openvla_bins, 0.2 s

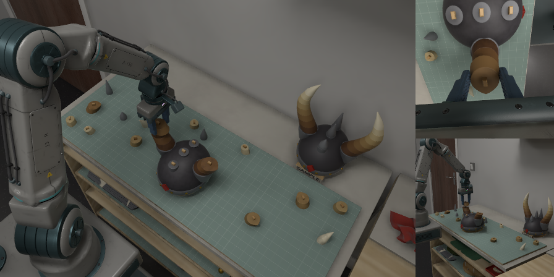R -145 -41 1075, -1 60 80, -59 64 -49, 46. Base. Camera 1042, 2 -60 -80

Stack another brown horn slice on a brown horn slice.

127 128 128 128 128 128 86 128 128 128
